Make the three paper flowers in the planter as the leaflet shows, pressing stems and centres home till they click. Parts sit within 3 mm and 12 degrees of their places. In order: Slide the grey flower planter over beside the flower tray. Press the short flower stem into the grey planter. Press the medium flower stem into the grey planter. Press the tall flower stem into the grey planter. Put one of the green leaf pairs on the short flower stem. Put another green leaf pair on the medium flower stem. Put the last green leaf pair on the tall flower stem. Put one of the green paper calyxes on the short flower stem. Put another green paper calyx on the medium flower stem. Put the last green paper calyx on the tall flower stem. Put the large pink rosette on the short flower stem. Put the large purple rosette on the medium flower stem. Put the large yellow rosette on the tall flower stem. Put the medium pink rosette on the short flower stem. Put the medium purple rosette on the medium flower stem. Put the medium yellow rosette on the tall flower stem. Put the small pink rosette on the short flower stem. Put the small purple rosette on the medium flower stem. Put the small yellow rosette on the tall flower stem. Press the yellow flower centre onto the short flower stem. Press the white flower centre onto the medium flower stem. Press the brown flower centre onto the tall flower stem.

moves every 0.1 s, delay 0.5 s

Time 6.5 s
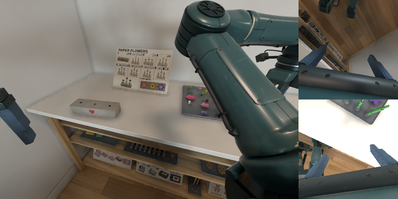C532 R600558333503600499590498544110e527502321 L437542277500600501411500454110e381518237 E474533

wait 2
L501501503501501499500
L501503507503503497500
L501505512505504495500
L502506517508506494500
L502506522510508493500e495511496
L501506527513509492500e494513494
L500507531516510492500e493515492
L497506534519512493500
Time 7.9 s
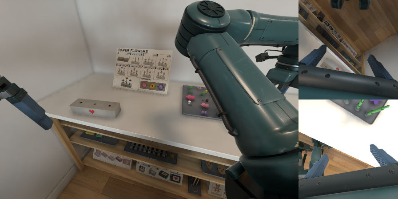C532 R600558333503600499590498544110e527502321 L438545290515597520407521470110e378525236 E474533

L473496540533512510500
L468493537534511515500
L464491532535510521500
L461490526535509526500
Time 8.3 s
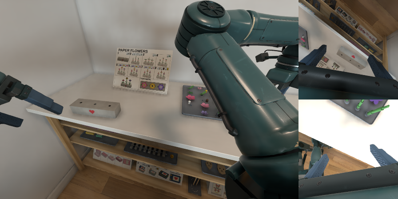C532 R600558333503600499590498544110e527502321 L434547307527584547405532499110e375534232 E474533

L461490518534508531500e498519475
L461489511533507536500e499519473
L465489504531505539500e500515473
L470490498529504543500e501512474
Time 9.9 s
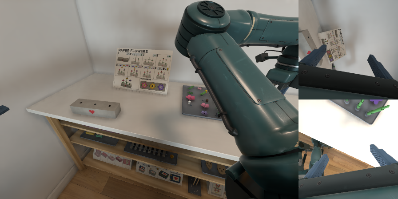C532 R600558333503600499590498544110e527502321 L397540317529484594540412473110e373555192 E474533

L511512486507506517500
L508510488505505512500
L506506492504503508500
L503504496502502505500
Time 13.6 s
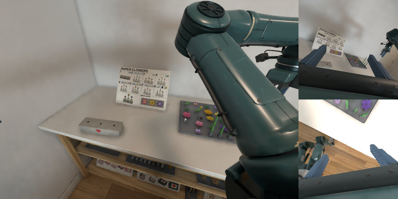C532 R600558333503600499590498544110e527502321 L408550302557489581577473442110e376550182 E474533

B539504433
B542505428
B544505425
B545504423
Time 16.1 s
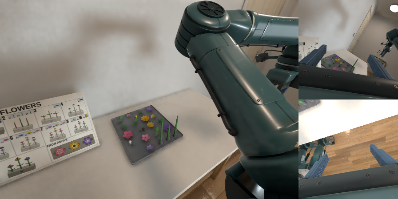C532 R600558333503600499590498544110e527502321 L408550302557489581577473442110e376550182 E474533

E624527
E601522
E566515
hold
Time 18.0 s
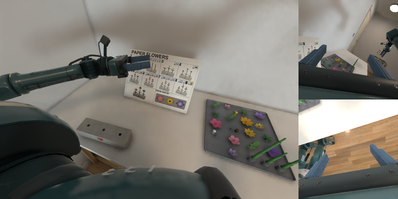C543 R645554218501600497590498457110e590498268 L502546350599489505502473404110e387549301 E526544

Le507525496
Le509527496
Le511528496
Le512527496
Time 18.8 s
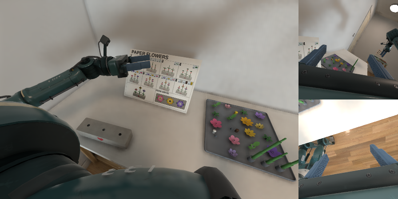C543 R645554218501600497590498457110e590498268 L502546350599489505502473404110e391568298 E526544

L472515491501501503500e488505474
L461528486503505509500
L455539484505508516500
L453545483506509520500
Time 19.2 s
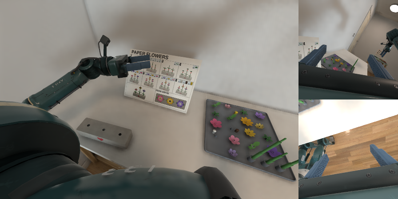C543 R645554218501600497590498457110e590498268 L502546350599489505502473404110e395574297 E526544

L453546483506510521500
L453547483507510521500
L453548484508510521500
L453549484508510521500
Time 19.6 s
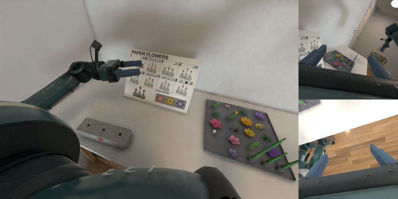C543 R645554218501600497590498457110e590498268 L491553346600496502501475403110e390575288 E526544

L454549485509510520500
L455550486509510520500
L456550487509510520500e495493487
L461548489509509518500e495493487
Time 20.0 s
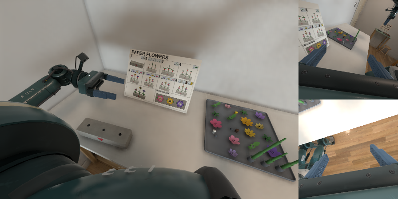C543 R645554218500600497590498457110e590498268 L471573339596526490494484402110e384572277 E526544

L468543491508508515500
L479534494505505509500
L490523497
L497512499
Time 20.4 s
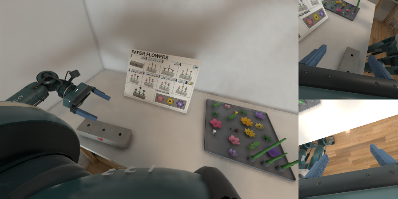C543 R645554218501600497590498457110e590498268 L451594332582555483484493402110e383571270 E526544

L499504500500500501500
hold
hold
L500507501
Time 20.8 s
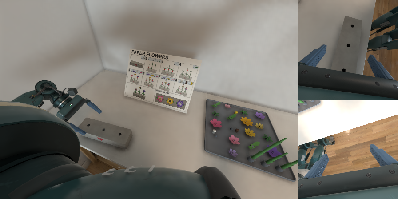C543 R645554218501600497590498457110e590498268 L438612328567572482474499403110e381570265 E526544

L500516501
L500521501500501500500
L500522501
L500519501
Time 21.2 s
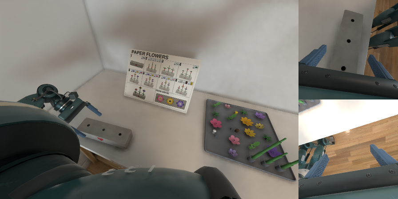C543 R645554218501600497590498457110e590498268 L437615328566573482474499403110e382570265 E526544

L500516500
L499511500
L499506500
hold
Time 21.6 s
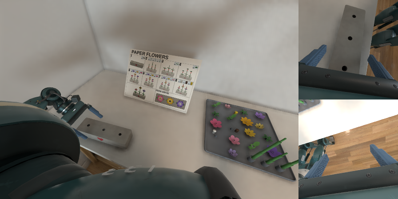C543 R645554218501600497590498457110e590498268 L437621328566573481473499404110e382571266 E526544

hold
L500500500500500500460
L500500500500500500460
L500500500500500500460
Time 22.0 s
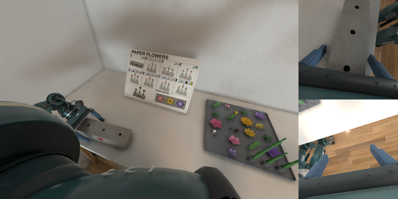C543 R645554218501600497590498457110e590498268 L437628328566573481473499404110e383573267 E526544

L500500500500500500460
L500500500500500500465
hold
hold
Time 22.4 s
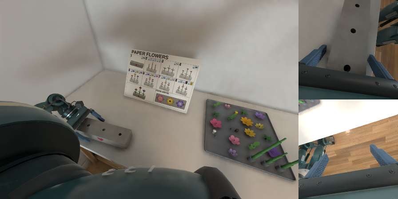C543 R645554218501600497590498457110e590498268 L437629328566573481473499404108e383573267 E526544

hold
hold
hold
L508500497
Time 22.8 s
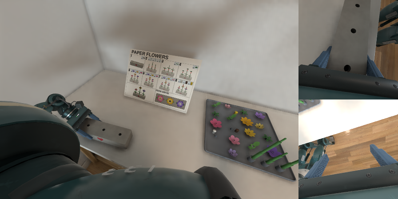C543 R645554218501600497590498457110e590498268 L437629329566573481473499404076e383573267 E526544

L516500494
L528499491
L535499488
L541499486
L543499485
L544499484500502499500
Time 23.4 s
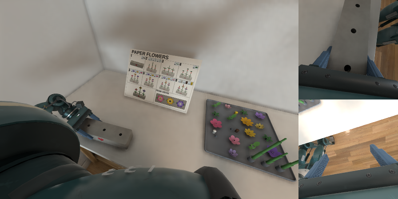C543 R645554218501600497590498457110e590498268 L438629328566573481473499404076e384573267 E526544

L543499483
L543499483
L543499484499502499500
L543499485
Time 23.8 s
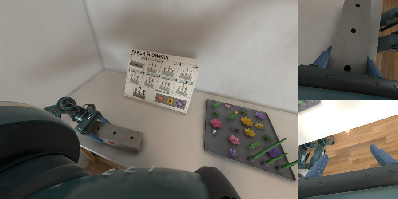C543 R645554218501600497590498457110e590498268 L455629323565573482474499403076e384575267 E526544

L543500485499502498500
L543500484
L543500484499502498500
L544500484
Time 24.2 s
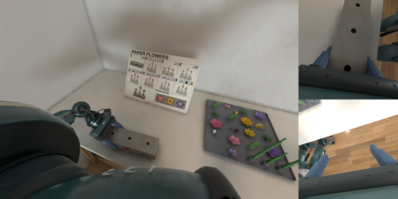C543 R645554218501600497590498457110e590498268 L471629317565574481473499404075e386577270 E526544

L544500484e529530505
L544500484499502497500e532530503
L544499484e535528504
L544499485
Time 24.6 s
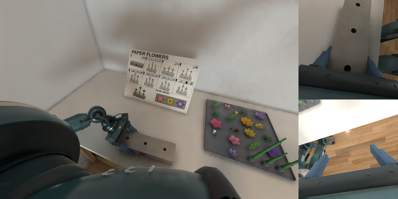C543 R645554218501600497590498457110e590498268 L489629312564574481472499404076e391583276 E526544

L544499484
L543499485499502497500
L543499485
L543499485
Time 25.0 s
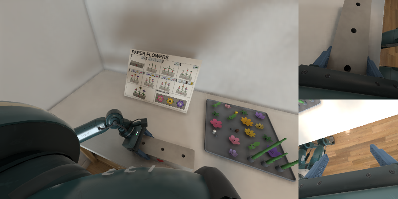C543 R645554218501600497590498457110e590498268 L507629306563575480471499404076e403595280 E526544

L543499485e539515496
L543499486e539512495
L543499486499501497500e538509497
L543499485e537506497
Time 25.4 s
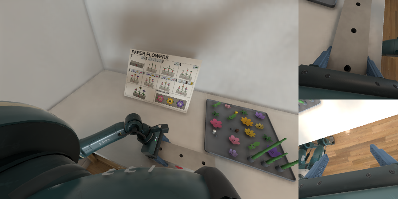C543 R645554218501600497590498457110e590498268 L525629300563575479469499405076e420605283 E526544

L543499485499501497500e536504496
L543499485e536502496
L542499486499501497500e535501495
L542499486e534499494
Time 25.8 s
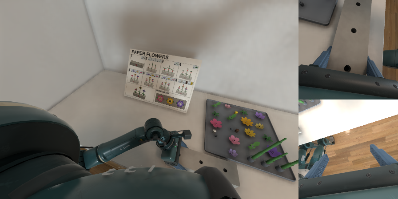C543 R645554218501600497590498457110e590498268 L543629294563575479469499405076e437611283 E526544

L542499486499501497500e534497494
L542498485e533495494
L541498485e531491501
L542498484498501497500e529486513
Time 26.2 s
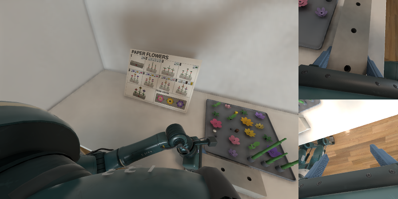C543 R645554218501600497590498457110e590498268 L561629288563575478468499405076e455613283 E526544

L542498486e529483516
L537498487e527483514
L531498489499501497500e522484512
L522498492e516487509
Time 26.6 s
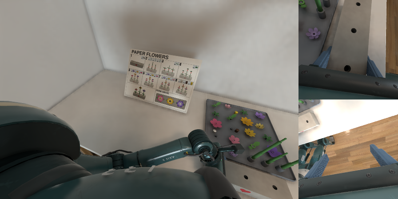C543 R645554218501600497590498457110e590498268 L579629282562575478467499406076e471611281 E526544

L515498495499500497524e509492505
L508498498
hold
hold
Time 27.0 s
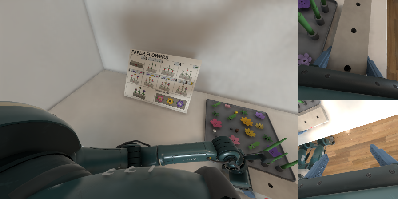C543 R645554218501600497590498457110e590498268 L596629276562575477467499406076e485604287 E526544

hold
hold
hold
hold
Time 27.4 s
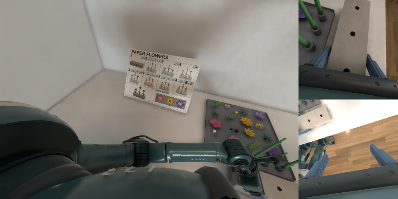C543 R645554218501600497590498457110e590498268 L602628274564573476466499406092e491599290 E526544

L499500501
L498500502 B500499498
L496500504500499500500 B500498495
L494501507500498500500 B500497492
L492501509500498500500 B501496490
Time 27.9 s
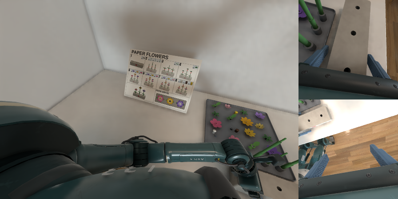C543 R645554218501600497590498457110e590498268 L601628274564573476466499406100e491599290 E526544

L490500510500498500500 B501495488
L489500512500497500500 B501494486
L488500513500496500500 B501493484
L486500514500496500500 B501492482
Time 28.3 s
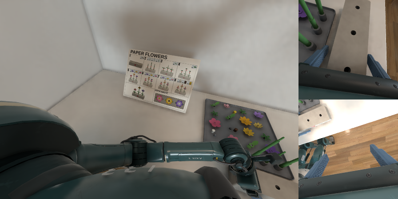C543 R645554218501600497590498457110e590498268 L600628276565573477467499406100e489600290 E526544

L484501515500496500500 B501491480
L483501516500496500500 B501491479
L482500517500496500500 B501491478
L481500517500496500500 B501491477
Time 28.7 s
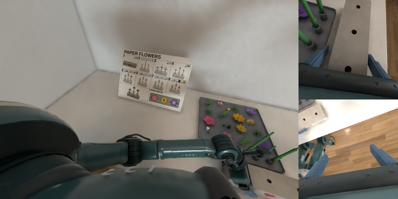C543 R645554218501600497590498457110e589498268 L595628281566573480471499404100e484601292 E526544

L481500516500496500500 B501491477
L481500516500495501500 B501490477
L480500516500495500500 B502490477
L480500515500496500500 B502491477
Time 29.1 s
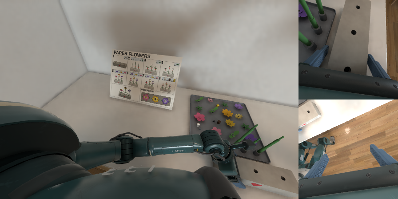C543 R645554218500600497590498457110e589498269 L588628287567573484477499403100e477603295 E526544

L481501514499496500500 B501491478
L482500513500496500500e483503499 B501491480
L483500512500496500500 B501492481
L484501511500496500500 B501493482
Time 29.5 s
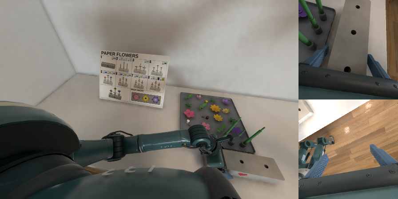C543 R645554218501600497590498457110e589498269 L579628295568573489484499401100e468605297 E526544

L485500511500497500500 B501494484
L487500508500498500500 B501494486
L489500506500498500500 B501495488
L491500505500498500500 B500496491
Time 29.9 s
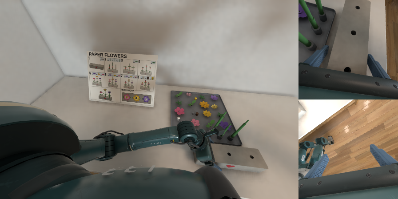C543 R645554218501600497590498457110e589498269 L571628301568573493490499400100e460606298 E526544

L493500504500498500500 B500497493
L496500503 B500498496
L498500501
L498500501 B500500498
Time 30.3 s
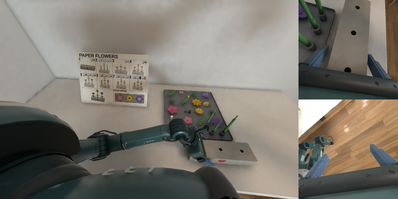C543 R645554218501600497590498457110e589498268 L565629305569573496494499400100e454606298 E526544

L496500501 B501499496
L494500502500499500500 B502498494
L492501504500498501500 B502496492
L489501505500497501500 B502496489
